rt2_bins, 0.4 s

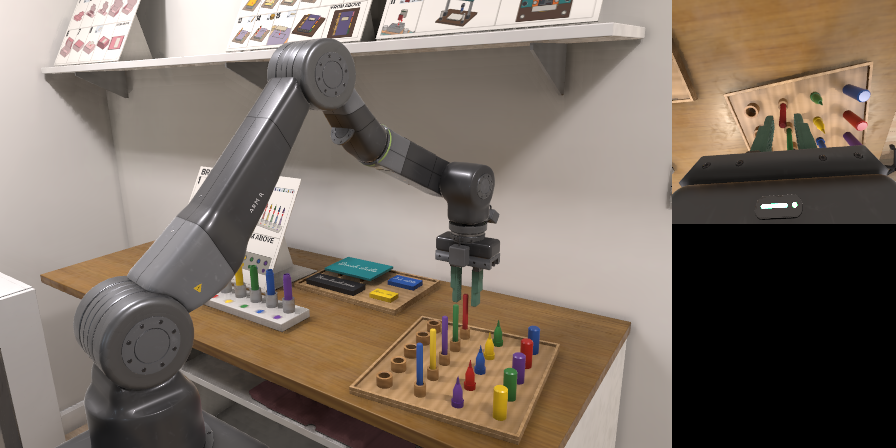R 649 -177 95, 0 0 -100, 0 -100 0, 28. Base. Camera -267 -615 529, 74 61 -27, 63 -78 -4

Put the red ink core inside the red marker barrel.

0 128 129 128 128 128 128 201 128 128 128
